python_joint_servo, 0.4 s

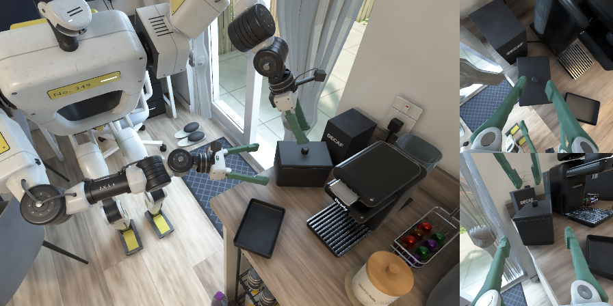R joints 95 -7 -82 80 -5 -23 -117, 593 362 73, 40 90 -17, 91 -41 -3, 124. L joints 3 147 30 103 -65 13 6, 642 469 190, 35 32 -88, 68 -73 0, 44. Torso joints 345. Camera 1036 -45 748, -57 38 -73, 55 84 1
right.servo_j([1.664, -0.123, -1.428, 1.402, -0.085, -0.407, -2.035])
right.gripper.move(0.124)
left.servo_j([0.058, 2.560, 0.528, 1.805, -1.136, 0.226, 0.103])
left.gripper.move(0.044)
torso.move(0.345)

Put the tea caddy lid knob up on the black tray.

right.servo_j([1.659, -0.239, -1.446, 1.193, -0.054, -0.313, -2.057])
left.servo_j([-0.055, 2.480, 0.624, 1.782, -1.196, 0.123, 0.069])
